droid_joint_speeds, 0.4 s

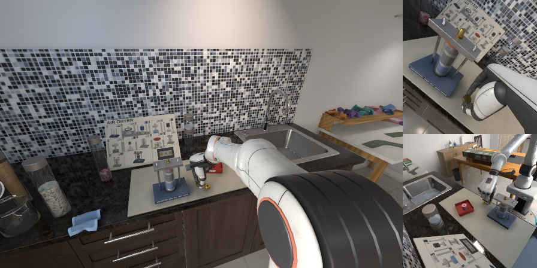R joints 5 1 116 12 33 -40, 615 12 53, 0 0 -100, 98 20 0, 11, tips 22 42 176, 22 87 178, 9 63 91, -14 58 80, -31 59 73. Torso joints 430. Camera 30 136 618, 86 -20 -46, -23 -97 0

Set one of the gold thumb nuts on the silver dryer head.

[0.10, -0.01, -0.34, 0.07, 0.63, -0.73, 1.00, 0.000, 0.000, 0.000, 0.000, 0.000, 0.000, 0.000, 0.003, -0.002, 0.001, 0.007, -0.002, 0.000, 0.000, 0.000, 0.000]
